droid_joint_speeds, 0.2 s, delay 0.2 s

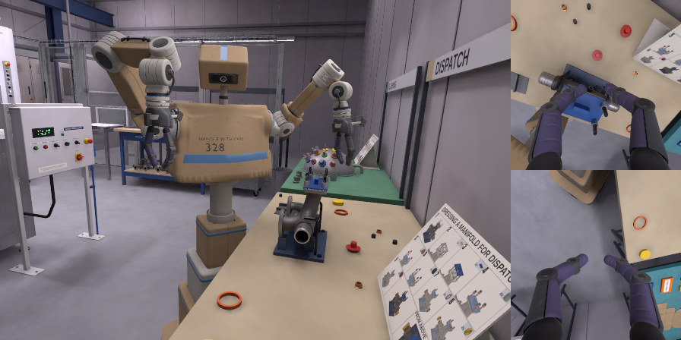R joints 152 29 -138 99 -73 48 114, 376 -319 352, 0 0 -100, 86 51 0, 24, tips 0 -20 145, 0 20 146. L joints 143 23 -131 93 -76 38 -47, 424 298 334, 9 12 -99, 97 -25 6, 28, tips 0 22 147, 0 -22 147. Torso joints 567. Base. Camera 1221 -461 523, -87 45 -22, 45 89 4

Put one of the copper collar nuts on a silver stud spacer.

[0.00, 0.00, 0.00, 0.00, 0.00, 0.00, 0.00, 0.81, 0.000, 0.000, 0.000, 0.000, 0.000, 0.000, -0.24, 0.50, -0.21, -0.15, 0.05, -0.30, 0.49, 0.78, 0.000, 0.000, 0.000, 0.000, 0.000, 0.000, 0.001, 0.000, 0.000, 0.00]
